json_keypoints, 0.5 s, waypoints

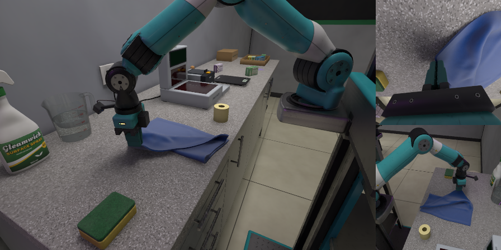R 663 211 966, 1 -5 -100, 33 -94 5, 3. Camera 303 566 1275, 41 -78 -47, -89 -46 -1
{"arm": {"points": [662.0, 216.5, 1085.5, 659.2, 221.7, 965.1, 666.8, 200.3, 966.1]}}

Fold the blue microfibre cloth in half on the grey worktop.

{"arm": {"points": [693.6, 131.0, 1163.7, 690.0, 137.4, 1043.5, 696.9, 117.8, 1044.0]}}
